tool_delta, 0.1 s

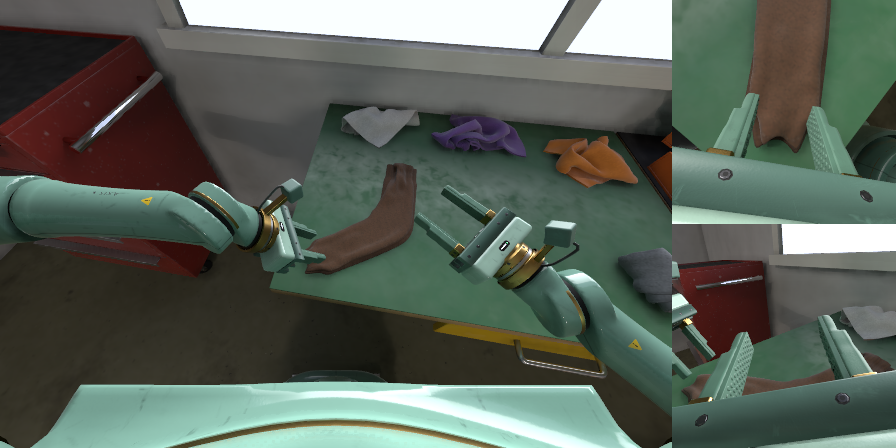R 165 321 240, -68 -5 73, 73 -16 67, 60. L -44 424 222, 56 80 22, 35 2 -94, 45. Base. Head 0 57. Camera 1280, 0 84 54, 100 0 0

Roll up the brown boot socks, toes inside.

R500500500500500500500 L487502511501506495495 B500500500 E501500
